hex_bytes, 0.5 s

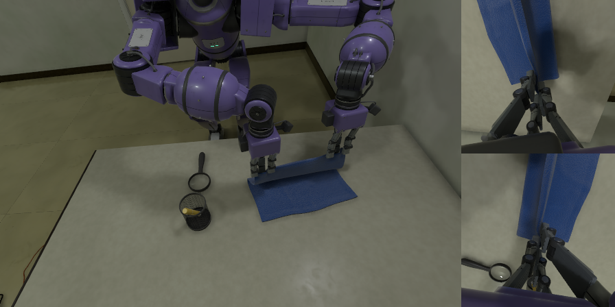R 35 576 464, 1 100 1, 20 1 -98, 0. L 280 581 528, 2 99 -12, -20 12 97, 2. Camera 702, -8 73 68, 99 11 0

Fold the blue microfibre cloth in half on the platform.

7F1AAAB068017F0800FB58125C6B2686A7EE802F60
